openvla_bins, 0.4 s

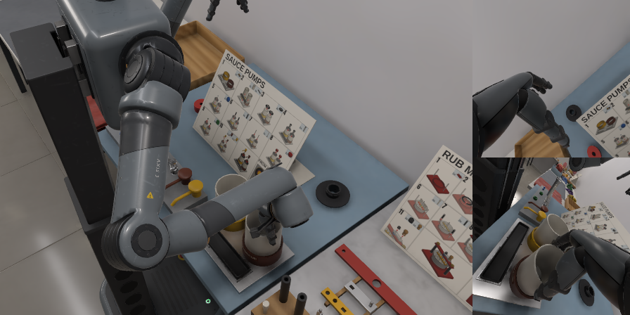R 67 169 1163, 4 66 75, -42 -67 61, 92, tips 17 -8 122, 29 103 125, 6 99 126, -17 97 121. L -28 -440 1373, 0 68 74, -88 36 -32, 96, tips 17 13 122, 29 -106 123, 6 -107 125, -18 -107 121. Base. Camera 1967, 0 -68 -74

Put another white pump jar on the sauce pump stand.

129 128 128 128 128 128 255 128 122 127 129 134 126 128 134 127 127 135 128 128 128 128 128 128 128 255 128 128 128 128 128 128 128 128 128 128 128 128 128 128 128
